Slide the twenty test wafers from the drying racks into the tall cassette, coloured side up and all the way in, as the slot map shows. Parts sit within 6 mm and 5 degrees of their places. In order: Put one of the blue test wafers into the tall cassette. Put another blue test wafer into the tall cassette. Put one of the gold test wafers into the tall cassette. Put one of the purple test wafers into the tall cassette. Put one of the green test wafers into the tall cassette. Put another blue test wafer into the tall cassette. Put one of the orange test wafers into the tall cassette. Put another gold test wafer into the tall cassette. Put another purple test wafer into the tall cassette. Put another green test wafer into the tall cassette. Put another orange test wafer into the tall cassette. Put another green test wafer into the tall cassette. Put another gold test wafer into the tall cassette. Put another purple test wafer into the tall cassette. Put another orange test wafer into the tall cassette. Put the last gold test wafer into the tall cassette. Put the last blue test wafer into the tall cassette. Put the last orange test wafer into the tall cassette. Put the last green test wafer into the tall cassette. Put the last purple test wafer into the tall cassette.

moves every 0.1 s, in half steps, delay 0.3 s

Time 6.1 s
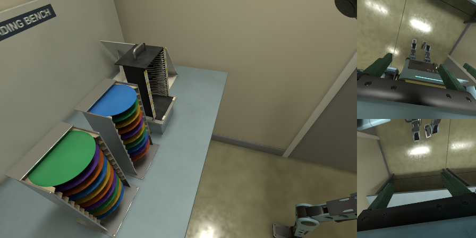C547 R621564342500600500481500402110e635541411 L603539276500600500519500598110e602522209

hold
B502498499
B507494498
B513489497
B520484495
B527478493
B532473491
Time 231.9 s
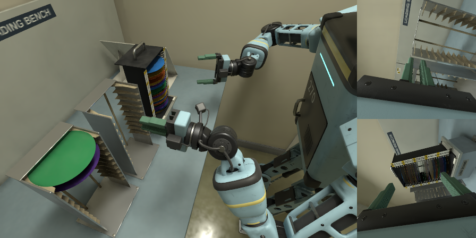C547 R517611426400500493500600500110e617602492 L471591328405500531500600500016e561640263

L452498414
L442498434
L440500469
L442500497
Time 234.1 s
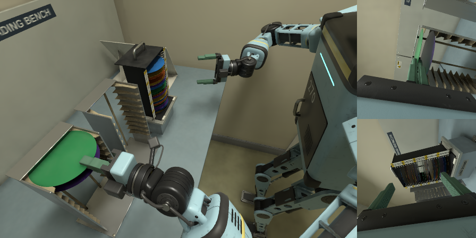C547 R517611426400500493500600500110e617602492 L444590304405500531500600500000e554626251

L550498484
L555498483
L560500479
L567500481
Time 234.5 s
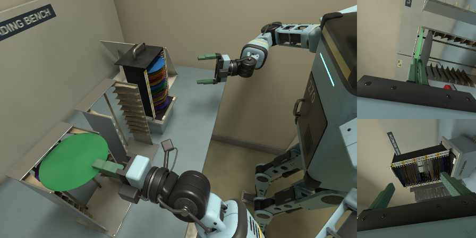C547 R517611426400500493500600500110e617602492 L455590301405500531500600500000e562628245

L571500486
L572500503e548520491
L569500525
L558502551
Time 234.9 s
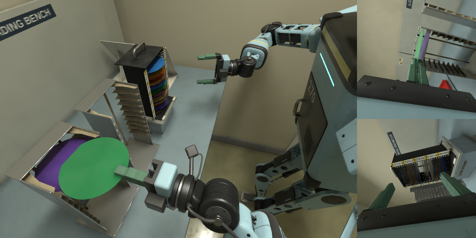C547 R517611426400500493500600500110e617602492 L467590297405500531500600500000e570629240

L548502573
L541502590
L534504596
L529506598e464542591
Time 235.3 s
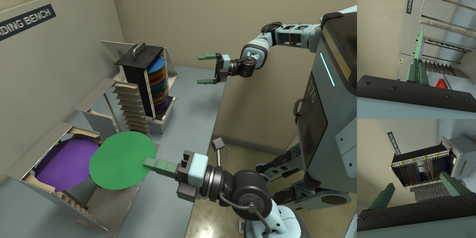C547 R517611426400500493500600500110e617602492 L482590306405500531500600500000e576636243

L526508597
L528508596
L530508595
L532506597
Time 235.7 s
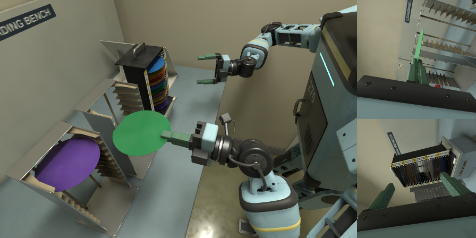C547 R517611426400500493500600500110e617602492 L488591325405500531500600500000e570643256

L533504599
L531502599
L529502600
L531504599
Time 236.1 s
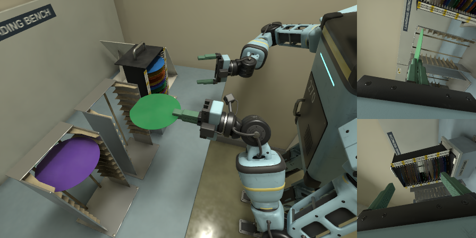C547 R517611426400500493500600500110e617602492 L495593345405500531500600500000e566649277

L535504598
L537504597
L533506599
L527508599
